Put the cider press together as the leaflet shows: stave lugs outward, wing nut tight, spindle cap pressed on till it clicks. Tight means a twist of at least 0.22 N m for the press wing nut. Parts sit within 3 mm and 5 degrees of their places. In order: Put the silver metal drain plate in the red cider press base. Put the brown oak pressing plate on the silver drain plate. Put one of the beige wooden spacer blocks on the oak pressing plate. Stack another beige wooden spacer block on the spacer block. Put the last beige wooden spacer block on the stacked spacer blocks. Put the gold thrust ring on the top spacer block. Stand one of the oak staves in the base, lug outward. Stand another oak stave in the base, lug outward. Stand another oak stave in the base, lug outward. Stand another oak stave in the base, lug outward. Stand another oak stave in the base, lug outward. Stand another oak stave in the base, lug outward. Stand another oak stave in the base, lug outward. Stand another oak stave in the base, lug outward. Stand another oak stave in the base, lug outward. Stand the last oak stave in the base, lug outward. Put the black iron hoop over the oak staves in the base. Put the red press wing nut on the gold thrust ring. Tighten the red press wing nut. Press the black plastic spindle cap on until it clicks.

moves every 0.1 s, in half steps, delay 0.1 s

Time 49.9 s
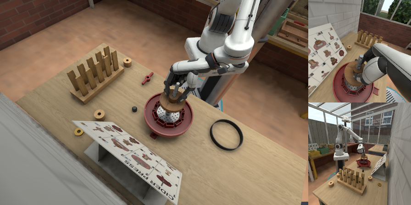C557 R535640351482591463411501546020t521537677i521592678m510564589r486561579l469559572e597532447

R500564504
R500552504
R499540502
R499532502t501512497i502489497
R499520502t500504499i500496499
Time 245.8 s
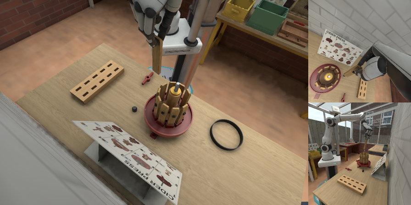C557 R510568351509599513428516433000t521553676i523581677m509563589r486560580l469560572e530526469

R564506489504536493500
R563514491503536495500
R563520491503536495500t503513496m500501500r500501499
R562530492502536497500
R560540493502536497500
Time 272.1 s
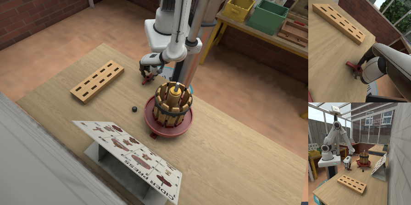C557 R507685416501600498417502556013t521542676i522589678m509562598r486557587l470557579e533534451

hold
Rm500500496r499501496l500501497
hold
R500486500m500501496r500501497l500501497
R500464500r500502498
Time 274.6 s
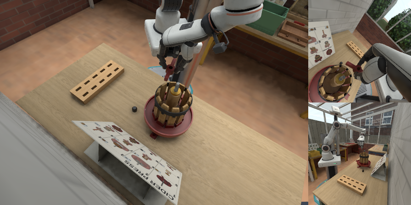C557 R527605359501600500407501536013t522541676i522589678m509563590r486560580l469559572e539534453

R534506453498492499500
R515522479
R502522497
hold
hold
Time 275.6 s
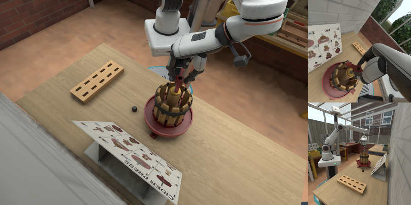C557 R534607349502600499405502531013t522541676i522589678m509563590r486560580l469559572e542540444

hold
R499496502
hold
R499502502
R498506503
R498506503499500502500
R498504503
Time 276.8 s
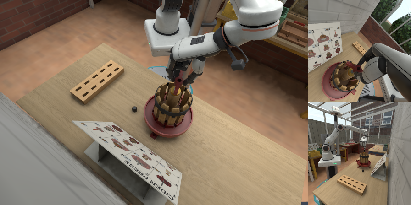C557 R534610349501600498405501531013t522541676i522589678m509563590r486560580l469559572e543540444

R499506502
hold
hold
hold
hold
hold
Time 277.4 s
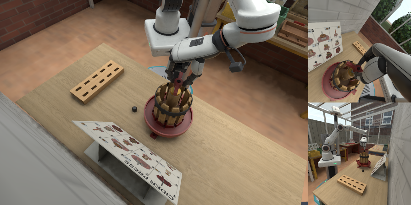C557 R534612349501600498405501531013t522541676i522589678m509563590r486560580l469559572e543540444

R499502502
R501506503
R500510504
R498508503
R499508502
R500508500
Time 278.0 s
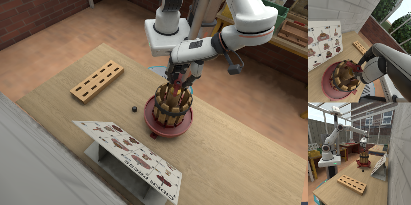C557 R534614349501600498405501531013t522541676i522589678m509563590r486560580l469559572e543540444

R499508502
R498508503
R499508502t501520494i503481494m500501499r499501499
R499506502
R499496502
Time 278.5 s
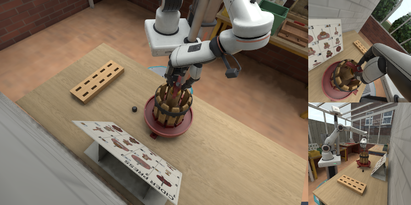C557 R534617349501600498405501531013t521542676i522589678m509564589r485561579l469559572e543540443

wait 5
Rt501517495i502483495
Rt500508498i501492498
Rt500499500i501500500
Ri500501500
Rt500499500i500501500
Rt500498500i500502500
Rt500496500i500503500
Rt500491500i499510500m500498507r500500504l501498505
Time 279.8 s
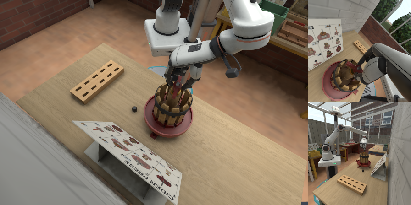C557 R534617349501600498405501531018t521539676i522593678m509564589r485561579l469559572e543540443

Rt500487500i499514499m500499508r500498505l500498504
Rt500484500i500516499m500500508r500497510l501498508
Rt500483500i500516500m499500508r500499506l501499504
Rt500483500i500517500m499499507r500500505
Rt500483500i500517500m500499506r500500503l500500502
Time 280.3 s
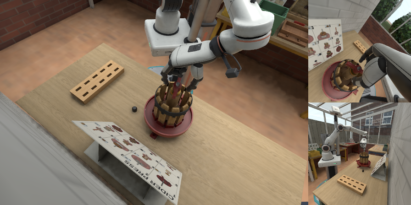C557 R534617349501600498405501531051t521516677i521616678m509563601r486558589l469556580e543540443

R502496501499500495500t500483500i500516500r500499504
R507492500496500486500t500483500i500516500l501500502
R511488497494500483500t500484499i500514499l501500502
R511488497493500480500t500488498i500512498r500500501l501500502
R513488498493500480500t501494499
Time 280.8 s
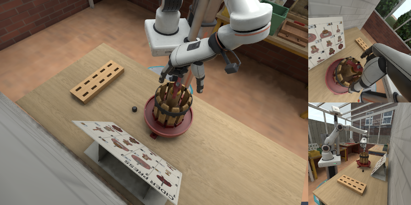C557 R536615348510599495406511531093t521488676i521643677m509562605r486557593l470556583e542539445

R513486498493500480500l500499501
R513488498493500480500
R511488497494500478500
R513490505494500483500
R516494521
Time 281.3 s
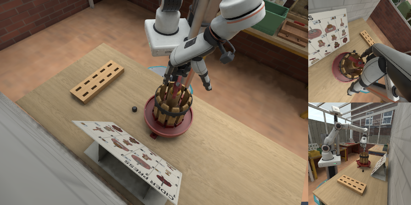C557 R540612347529595490410531530099t522484675i521648676m509562605r486557594l469555584e538536449

R529496538
R549496543
R568498530
R575500502
R569502473
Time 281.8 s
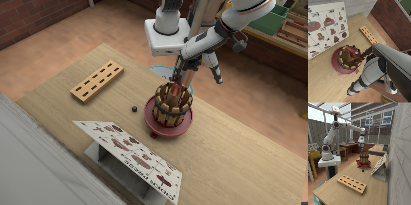C557 R554612354530595488410532530100t522484675i521650676m509562605r486557594l469555584e541533455

R556500447i500498501
R528500433
R500500424
R471500427
R444498442i501500500
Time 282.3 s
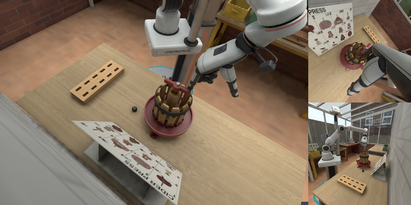C557 R562612338530595489410532530099t522484675i521647677m509562605r486557594l469555584e547543440

R427498467
R416498493i501503499
R423498525
R436498551i501506498
R461498570i501507498
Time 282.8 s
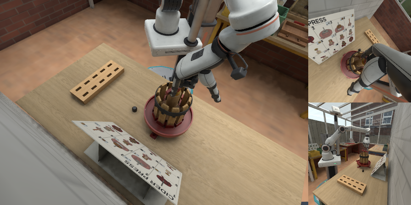C557 R543612335531594489410533529097t522484675i522644678m509562605r486557594l469555584e540545437

R489498579i500507498
R518498576i499506498
R546500564
R565500543i498502499
R576500517i498499500
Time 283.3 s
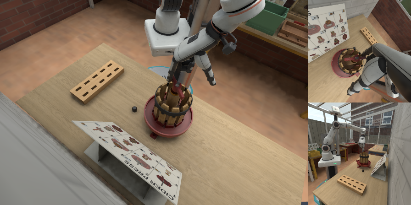C557 R546612354531594488410533529101t522484675i523653675m509562605r486557594l469555584e538532455

R574500485
R565500457i499497501
R541500438i500496501
R514500427i501496502
R486500425i501497501
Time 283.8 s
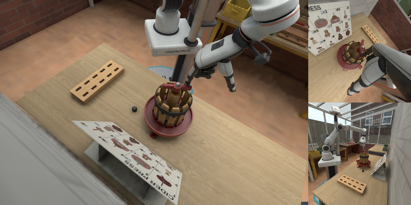C557 R562612342530595489410531530100t522484675i520649676m509562605r486557594l469555584e546542442

R456500433i501498501
R434500455
R420498479i501500500
R421496509
R429496538
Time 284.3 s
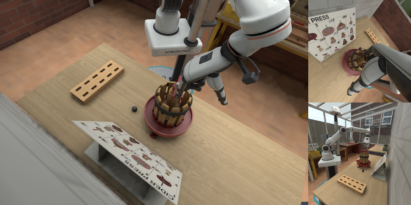C557 R548613332531595489410532530098t522484675i521645677m509562605r486557594l469555584e543548434

R450498561i501503499
R476498576i500502499
R506498577i500500499
R533498570i499498500
R556500551i499496501
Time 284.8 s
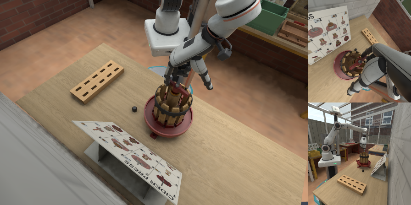C557 R542613349531594488410534529098t522484675i523646676m509562605r486557594l469555584e537535451

R573500529i499494502
R578500501i499491503
R574500472i499492503
R553502445i500494502
R528502428
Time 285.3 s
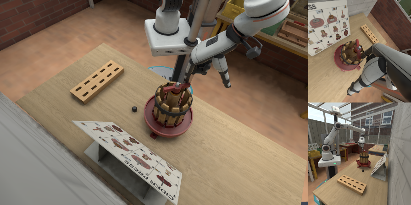C557 R562613348530595489410532530094t522484675i521638679m509562605r486557594l469555584e545538448

R498500425i501499500
R468500428i501502499
R443500443i500503499
R425498466i500504499
R415496495
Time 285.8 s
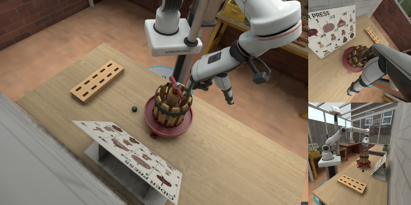C557 R555614333530595490410532530094t522484675i522638679m509562605r486557594l469555584e546548435

R419498524
R439498553
R463498571
R490498580
R520500577
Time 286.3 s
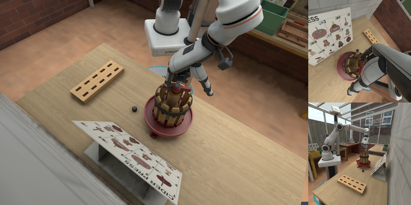C557 R540614345532594488410534529094t522485675i522639679m509562605r486557594l469555584e537536449

R529500558
R518500529
Ri500504499
Ri500506498
Ri500506498
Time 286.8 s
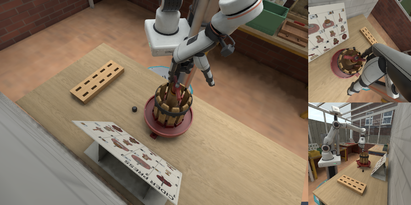C557 R544614353531594488410533529096t522485675i522643678m509562605r486557594l469555584e538532455

Ri500504499
R513498505
R545498515
R568498510
R578498490
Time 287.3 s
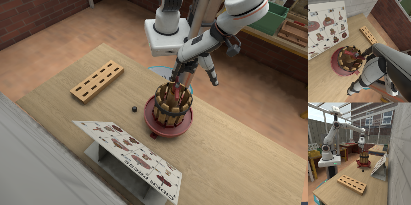C557 R552614354530595488410533530100t522485675i522650676m509562605r486557594l469555584e541533455

R563500463
R545502438
R517502427i500498501
R487502423i500498501
R457500435
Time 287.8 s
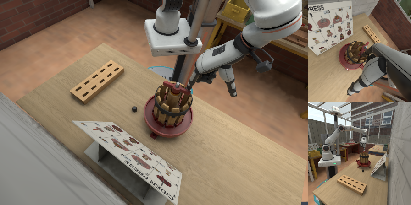C557 R562614340530595489410531530099t522484675i521649676m509562605r486557594l469555584e546542442

R433500452
R423500478
R420498507
R429496538i501502499
R448496562
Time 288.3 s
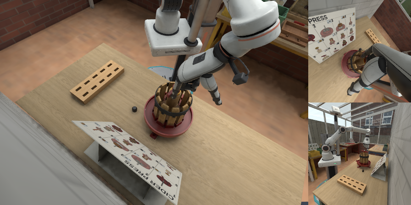C557 R545615334531594489410533530098t522484675i521646677m509562605r486557594l469555584e541546436

R474498577i500503499
R505498579i499503499
R526498566
R534498545i499501499
R528498523i500499500
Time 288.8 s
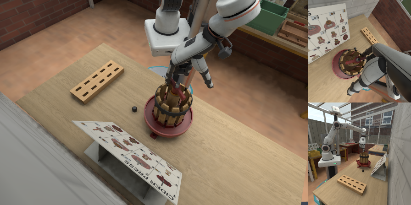C557 R543614352531594487410533529100t522484675i522650676m509562605r486557594l469555584e538533454

R517498510i500497501
Ri500495502
R499500502i500493502
Ri500493502
Ri500493502
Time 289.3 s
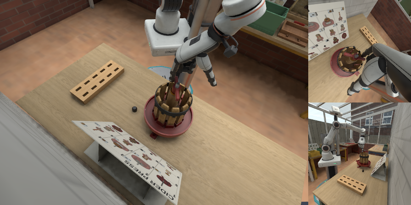C557 R546615354530595489410533530097t522484675i522644677m509562605r486557594l469555584e539533455

Ri500494502
R502498504
R506498506i500496501
R510498506
R510498506
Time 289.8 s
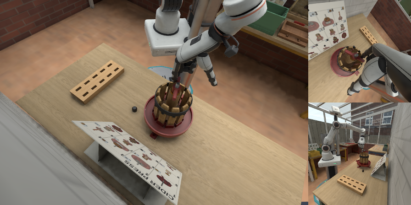C557 R547615354531595489410533530094t522485675i522639679m509562605r486557594l469555584e539532455

R510498506i500499500
R509498505
R510500503
R511500502
R511498502i499498500
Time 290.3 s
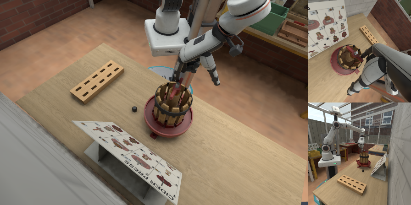C557 R550615355530595489410532529095t522485675i522640678m509562605r486557594l469555584e540532456

R511498502
R511498502
R512498500i500496501
R512498500i500495502
R512498500i500494502
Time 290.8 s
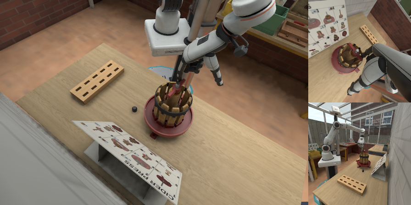C557 R553614354530595489410532530096t522485675i521642678m509562605r486557594l469555584e541533455

R512500500i501492502
R512500500
R511500497
R512500495
R512500495
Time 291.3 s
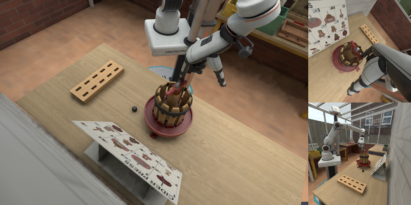C557 R556614354530595489410532530096t522485675i522642678m509562605r486557594l469555584e542534454

R512500495
R513498494i500490502
R513498494
R513500494i501488503
R513500494i501486504
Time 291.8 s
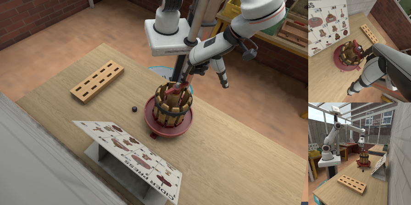C557 R558615352530595489410532530098t522485675i521646677m509562605r486557594l469555584e543535452

R512498491
R499498502500500500500
R498500508498498499500
Ri503487503
R504498500499498497500
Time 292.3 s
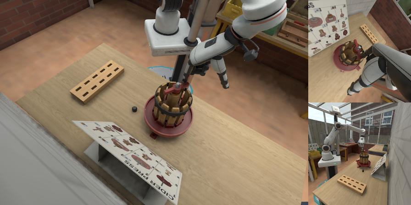C557 R558615352529595489410531530096t522485675i521642678m509562605r486557594l469555584e543535451

hold
hold
hold
hold
hold
hold
Ri502489503
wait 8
R488490512
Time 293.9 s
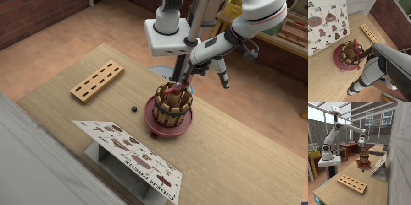C557 R558615352530595489410532531096t522485675i522643678m509562605r486557594l469555584e543535451

R475476520499496497500
R473444519498494499500
R476422514498492499500t500507501i499500500
R466438510499480502500t499512501i498507498
R450472510502468504500t499515501i498509498
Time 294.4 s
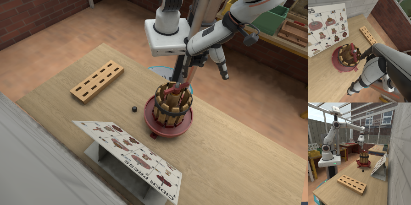C557 R554604355531594489410533527089t522487676i523632681m509562605r486557594l469555584e541532457

R443496511502462504500t500513500
R443506511500462504500t500512500
R445512512499464506500t500511500i500501500
R448518509500464504500t500511500
R449522508500462504500t500510500
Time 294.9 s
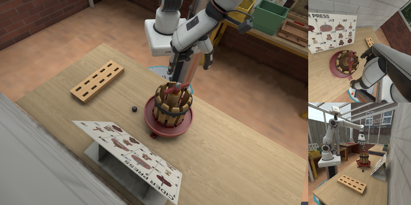C557 R539603359529596501405529493069t521511677i521641678m509562605r486557594l469555584e535527467

R451524509497464505500t500509500
R453526510497464505500t500509500i500502499
R454528508497464505500t500508500
R455530506497464505500t500507500
R457532507495464504500t500507500
